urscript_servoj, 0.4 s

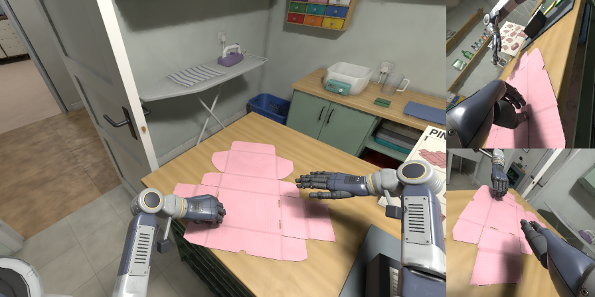R joints 24 45 -15 65 56 -97 -71, 567 -199 937, 4 14 -99, 31 94 15, 29, tips 55 104 74, 27 143 97, 4 153 102, -18 145 98, -40 123 85. L joints 11 7 4 98 52 -85 -85, 462 139 871, 32 -19 -93, -29 91 -28, 11, tips 14 -34 124, 21 -60 126, 4 -61 125, -12 -61 122, -28 -63 109. Torso joints 619. Base. Head 14 40. Camera 116 20 1489, 74 19 -65, 24 -97 0
servoj([0.4157, 0.7855, -0.2573, 1.1286, 0.9796, -1.6925, -1.2390]) # right
rq_move(177) # right
set_thumb([0.055, 0.104, 0.074]) # right
set_index([0.027, 0.143, 0.097]) # right
set_middle([0.004, 0.153, 0.102]) # right
set_ring([-0.018, 0.145, 0.098]) # right
set_little([-0.040, 0.123, 0.085]) # right
servoj([0.1876, 0.1285, 0.0751, 1.7034, 0.9017, -1.4874, -1.4919]) # left
rq_move(225) # left
set_thumb([0.014, -0.034, 0.124]) # left
set_index([0.021, -0.060, 0.126]) # left
set_middle([0.004, -0.061, 0.125]) # left
set_ring([-0.012, -0.061, 0.122]) # left
set_little([-0.028, -0.063, 0.109]) # left
set_torso([0.619])
set_base([0.000, 0.000, 0.0000])
set_head([0.2444, 0.7018])

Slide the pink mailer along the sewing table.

rq_move(176) # right
set_thumb([0.055, 0.103, 0.075]) # right
set_index([0.027, 0.144, 0.097]) # right
set_ring([-0.017, 0.145, 0.098]) # right
servoj([0.2286, 0.0585, 0.1077, 1.7722, 0.9239, -1.5451, -1.5321]) # left
rq_move(209) # left
set_thumb([0.017, -0.029, 0.125]) # left
set_middle([0.003, -0.061, 0.125]) # left
set_little([-0.028, -0.063, 0.110]) # left
set_base([0.000, 0.000, 0.0001])
